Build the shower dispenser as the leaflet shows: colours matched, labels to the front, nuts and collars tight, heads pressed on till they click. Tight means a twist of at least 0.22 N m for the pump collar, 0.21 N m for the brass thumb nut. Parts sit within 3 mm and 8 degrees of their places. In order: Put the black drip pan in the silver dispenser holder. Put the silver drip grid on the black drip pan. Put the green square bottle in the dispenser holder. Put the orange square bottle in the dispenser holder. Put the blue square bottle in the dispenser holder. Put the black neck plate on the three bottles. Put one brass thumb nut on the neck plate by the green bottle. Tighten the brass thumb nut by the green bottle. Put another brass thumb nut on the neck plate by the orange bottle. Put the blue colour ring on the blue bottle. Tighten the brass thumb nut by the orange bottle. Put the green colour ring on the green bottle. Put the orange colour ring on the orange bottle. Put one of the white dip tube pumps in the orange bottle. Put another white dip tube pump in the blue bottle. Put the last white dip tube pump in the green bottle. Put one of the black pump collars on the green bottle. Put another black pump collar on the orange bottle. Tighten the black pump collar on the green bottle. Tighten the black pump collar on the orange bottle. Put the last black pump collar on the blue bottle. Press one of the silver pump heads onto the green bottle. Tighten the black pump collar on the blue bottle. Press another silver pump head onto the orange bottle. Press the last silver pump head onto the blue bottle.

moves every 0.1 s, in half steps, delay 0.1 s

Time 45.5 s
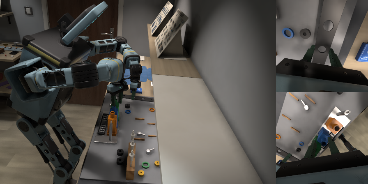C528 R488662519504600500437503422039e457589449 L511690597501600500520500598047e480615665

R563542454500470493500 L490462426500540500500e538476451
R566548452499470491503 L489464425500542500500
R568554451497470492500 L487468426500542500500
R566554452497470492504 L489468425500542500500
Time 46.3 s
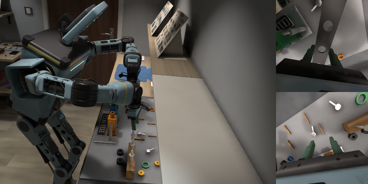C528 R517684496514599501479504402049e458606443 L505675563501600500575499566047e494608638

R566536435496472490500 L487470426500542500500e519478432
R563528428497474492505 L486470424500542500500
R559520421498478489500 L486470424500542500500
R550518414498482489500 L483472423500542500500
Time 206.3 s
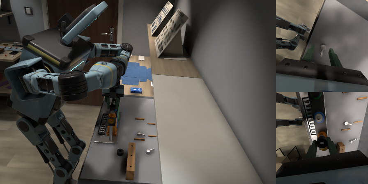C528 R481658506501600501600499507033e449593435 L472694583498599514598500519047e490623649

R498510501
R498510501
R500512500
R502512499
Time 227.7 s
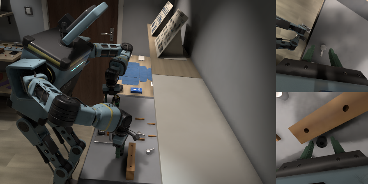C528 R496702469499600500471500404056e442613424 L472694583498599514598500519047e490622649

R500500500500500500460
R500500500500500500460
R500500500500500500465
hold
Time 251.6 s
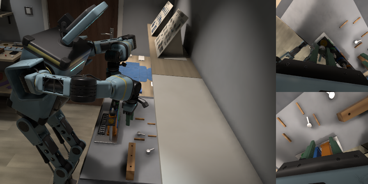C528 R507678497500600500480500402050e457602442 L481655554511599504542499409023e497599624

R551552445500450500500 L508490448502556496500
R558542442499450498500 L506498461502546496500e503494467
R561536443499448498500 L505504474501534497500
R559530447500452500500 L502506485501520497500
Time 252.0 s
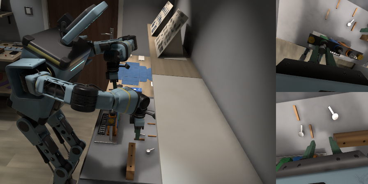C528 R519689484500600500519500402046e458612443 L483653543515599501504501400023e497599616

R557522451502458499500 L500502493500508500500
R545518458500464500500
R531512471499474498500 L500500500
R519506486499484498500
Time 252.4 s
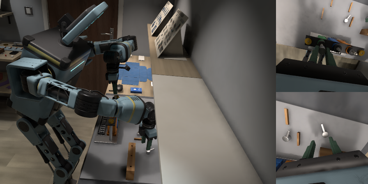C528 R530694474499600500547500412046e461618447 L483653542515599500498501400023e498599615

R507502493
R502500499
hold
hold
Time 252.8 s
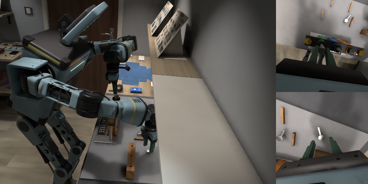C528 R531694472500600500551500414046e461618447 L483653542515599500498501400023e498599615

R501502502 L502502499
R501506502 L503508501
R502510503502500499500 L503510501
R502510503 L502510499
R501510502 L500510500
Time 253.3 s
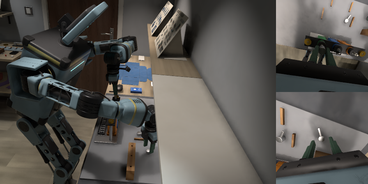C528 R532696473500600500551500414046e462619448 L483655542515599500498501400023e498600615

R499512503 L498512501
R499512503 L500512500
R501510502 L500512500
R502510499 L500512500
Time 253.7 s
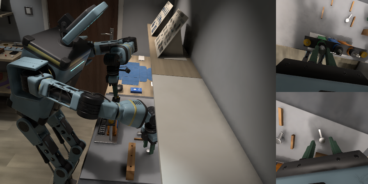C528 R532698473500600500551500414046e462621449 L483657542515599500498501400023e498601615

R500510500 L500514500
R500510500 L500518500
R500512500 L500520500
R502512499 L500516500
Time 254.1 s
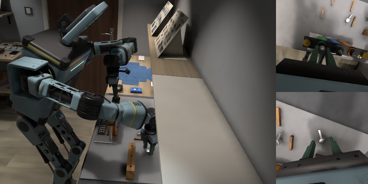C528 R532701473500600500551500414046e462622449 L483659542515599500498500400023e498602615

R502510499
R503508501500498500460
R501504502500498500460 L500510500
R500500500500500500460 L500506500
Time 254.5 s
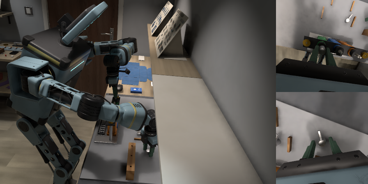C528 R532703474500600500551500414030e462623450 L483659542515599500498501400023e498602615

R502498499500500500469 L500504500
R502500499 L500502500
L500500500
hold
hold
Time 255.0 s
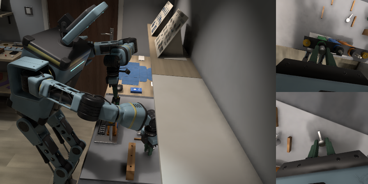C528 R532703473500600500551500414023e462623450 L483659542515599500498501400023e498602615

L500500500500500500515
L500500500500500500513
hold
hold
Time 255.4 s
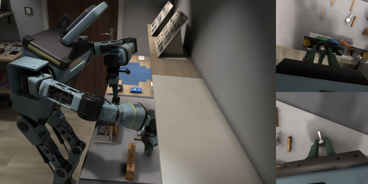C528 R532702473500600500551500414023e462623450 L483659542515599500498501400036e498602615

R498492501
R497474502
R490458504500494500500
R479454508500484500500
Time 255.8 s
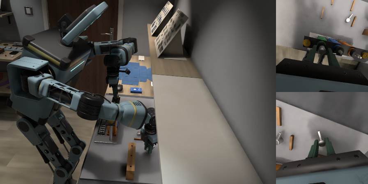C528 R531697474500600500553500415023e461620448 L483659542515599500498501400036e498602615

R466456517500472500500e485460472 L500492500
R449464524501460502500 L500470500
R437468532501452502500 L501450506499496498500
R431472533500450500500 L504444514500490500500
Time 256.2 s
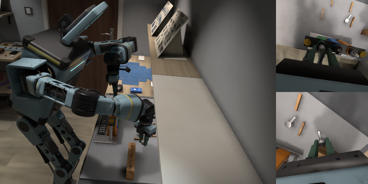C528 R521689479501600500575500434023e457612440 L483653542515599500499500400036e498599616

R434466534500448500500 L511444517498478501500
R440458533499446503500 L522450517494464501500e491472524
R446450531499446503500 L532458510492452503500e491474520
R451444531501446502500e493480493 L537464498492438503500e493478504
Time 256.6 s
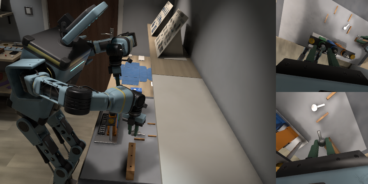C528 R507680486500600500595499469023e452606435 L488641545514599500525496403036e496593621

R456442527500446500500e486468490 L539470490492430503505e495480496
R456444525501444502500e487464494 L537476491492428503500e496486498
R466436526500440500500 L538472500492432503500e494482501
R465450524499436503500 L541480517493436504500e493488516
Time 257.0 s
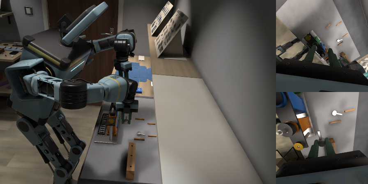C528 R498667492501600500599499512023e449599433 L496635544512599500571492430041e495589621

R469450522500432500500 L540484522493442504500
R469452519500430500500 L529492517495450503500
R471460518500428500500 L521504503496454505505
R472468522501426502500 L519512486496450505500
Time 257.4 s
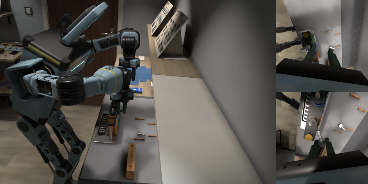C528 R491657497501600500579499562023e447595433 L503633547508600500593492464041e494589624

R469478526498424501500e503488508 L517522471498452504500
R468484527498424501500e505492508 L514532465498460504500
R468490527500428500500e505496508 L509546469497466502500
R472498527500436500500 L504564469497466502500
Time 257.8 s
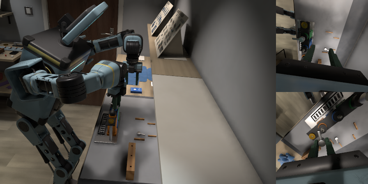C528 R484653503501600499533500594023e448594434 L506640541506600500600494496046e495591617

R478504521500448500500 L504580469498464504500e511532472
R488504515501464502500 L511580465499458503500
R492506510501478502500 L516582462499454503500
R496504505500490500500 L519584458498454504500
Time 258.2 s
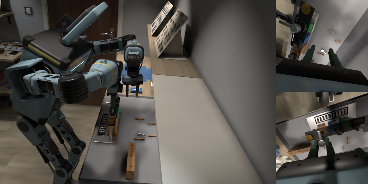C528 R481654506500600500503500600023e450595435 L508658533503600501596497528046e498599609

L517582456497458502500
L514582451498462501500e501538445
L514582447498464501500
L519580443498468501500
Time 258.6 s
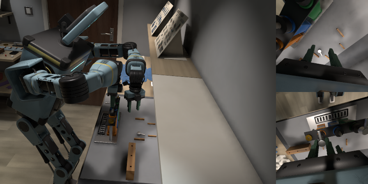C528 R481654507501600499502501600023e450595436 L512676522502600500583499556046e498609597

L525576445499474503500
L529568452501478502500
L528556461500482500500
L521538473497486499500
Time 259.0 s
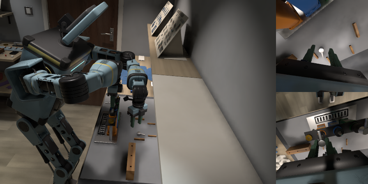C528 R481654506501600499502501600023e450595436 L518691512500600501572500570046e495621583

R500500500 L513522483497492499500
L506510491
L501502497500500500500
hold
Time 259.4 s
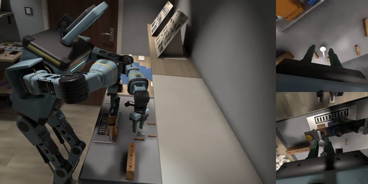C528 R481654506501600500502500600023e450595435 L519694509500600500569500572046e493623580

hold
R502502499 L503502501
R503506498 L506506501500504500500
R503508498 L506508501500506500500
R502510499 L506510501500506500500
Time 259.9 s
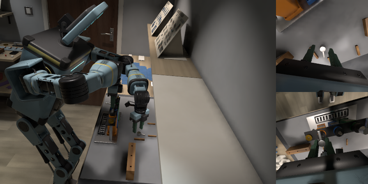C528 R481655506501600500502500600023e450596435 L520695509500600500571500571046e493624580

R502510499 L504510502500506500500
R500510500 L503510501500506500500
R500510500 L506510501502504499500
R499510498 L503510501
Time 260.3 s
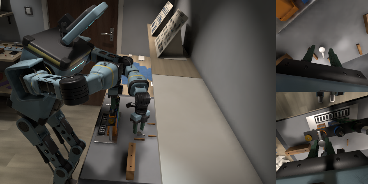C528 R481657506501600500502500600023e450597435 L521697510500600500574500568046e493625579

R499510498 L500510500500502500500
R500512500 L499510498
R500514500 L500510500
R500516500 L500510500
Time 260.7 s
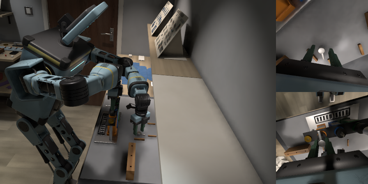C528 R481658506501600500502500600023e450598435 L521699510500600500574500567046e492627579

R499518498 L502510499
R499518498 L502510499
R499518498 L502510499
hold
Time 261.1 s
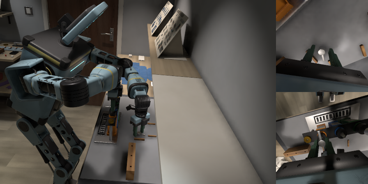C528 R481659506501600500503500600023e450598435 L521702510500600500574500567046e492628578

hold
R502500499
hold
hold
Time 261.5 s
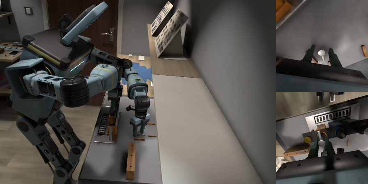C528 R481659506501600500502500600023e450598435 L521702510500600500574500567046e492628578

R500502500
hold
hold
L500500500500500500460
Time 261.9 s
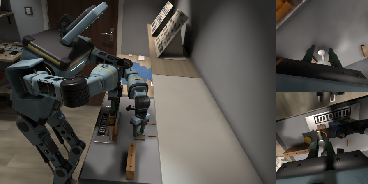C528 R481659506501600500502500600023e450598435 L521702510500600500574500567046e492628578

L500500500500500500460
L500500500500500500461
hold
hold
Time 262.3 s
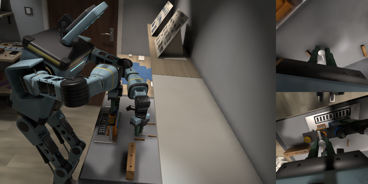C528 R481659506501600500502500600023e450598435 L521702510500600500574500567023e492628578

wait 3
R499500498
R499496498501502502500
R500492500
R500486500
R500500500
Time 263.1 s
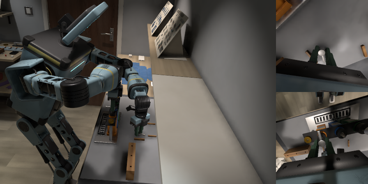C528 R481659506500600500503500600023e450598435 L521702510500600500574500567023e492628579

hold
hold
hold
hold
hold
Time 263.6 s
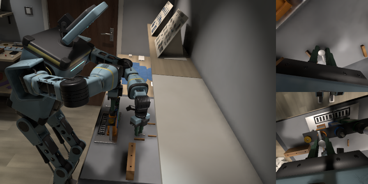C528 R481659506500600500503500600023e450598435 L521702510500600500574500567023e492628578

hold
R500510500
R499514498499498498500
R499518498
R499518498
R499522498
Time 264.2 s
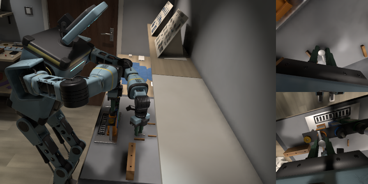C528 R481659506502600500503500600023e450599435 L521702510500600500574500567023e492628578

R499524498499500503500
hold
hold
R499520498
R499514498
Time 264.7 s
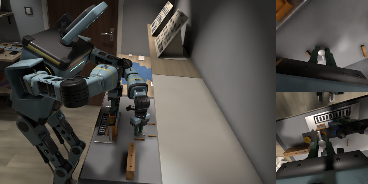C528 R481660506501600500503500600023e450599435 L521702510500600500574500567023e492628578

R499510498
R499508498
hold
R499506498
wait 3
R499502498
R499498498
R500492500
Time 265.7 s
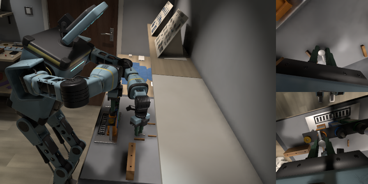C528 R481659506501600500503500600023e450599435 L521702510500600500574500567023e492628579

R500488500
R500500500
hold
hold
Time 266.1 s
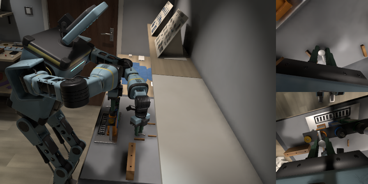C528 R481659506501600500503500600023e450599435 L521702510500600500574500567023e492628579

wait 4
R499508498
R499514498
R499518498
R499520498
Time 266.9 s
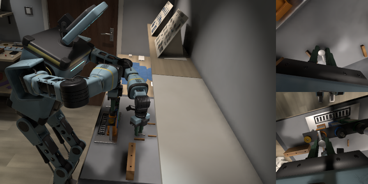C528 R481660506501600500503500600023e450599435 L521702510500600500574500567023e492628578

R499524498
R499526498
hold
hold
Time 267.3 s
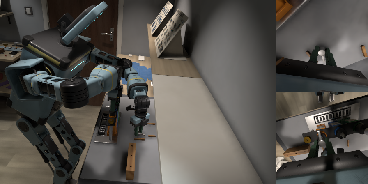C528 R481660506501600500503500600023e450600435 L521702510500600500574500567023e492628578

R499520498
R498514497
R499510498
R499506498
R499504498
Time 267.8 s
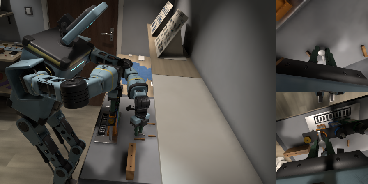C528 R481660506501600500503500600023e451600435 L521702510500600500574500567023e492628578

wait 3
R499502498
R499500498
R500496500501498502500
R500490500
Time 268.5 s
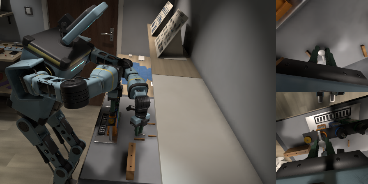C528 R481660506500600500502500600023e450600435 L521702510500600500574500567023e492628579

R500486500500500500500
R500502500
hold
hold
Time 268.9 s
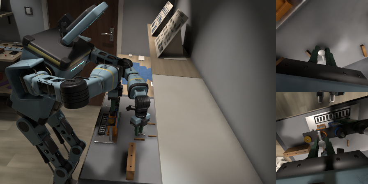C528 R481659506501600500502500600023e450600435 L521702510500600500574500567023e492628579

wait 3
R499504498
R499500498
R500494500
R500490500
R500484500
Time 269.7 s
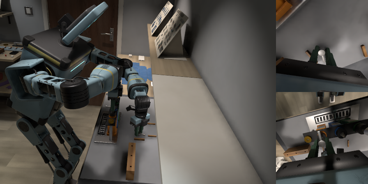C528 R481659506500600500502500600023e450599435 L521702510500600500574500567023e492628578

R500484500
hold
R500500500
hold
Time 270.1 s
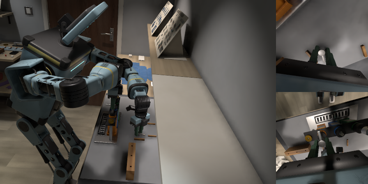C528 R481656506500600500502500600023e450598435 L521702510500600500574500567023e492628578

hold
R500502500
R500506500
R500510500
R500510500
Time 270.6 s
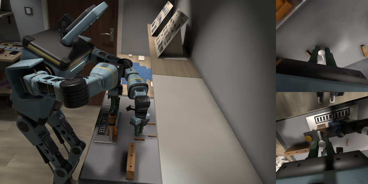C528 R481657506500600500502500600023e450599435 L521702510500600500574500567023e492628578

R500510500
R500512500
R500514500
R499516498
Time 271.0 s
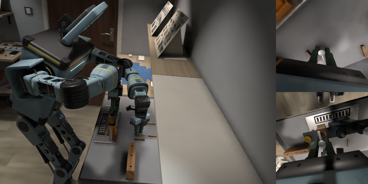C528 R481659506500600500502500600023e450600435 L521702510500600500574500567023e492628578

R499518498
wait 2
R499506498
R499502498
R500498500
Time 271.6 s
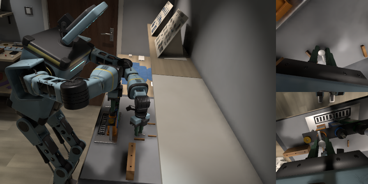C528 R481660506500600500502500600023e451600435 L521702510500600500574500567023e492628578

R500496500
hold
R500496500
hold
hold
R500500500
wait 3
R500500500500500500515
R500500500500500500513
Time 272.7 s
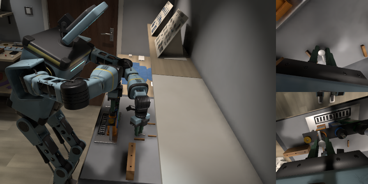C528 R481660506500600500502500600024e451600435 L521702510500600500574500567023e492628579

hold
hold
R500498500 L500498500
R500486500 L500482500500502500500
R499470498 L498462501500504500500
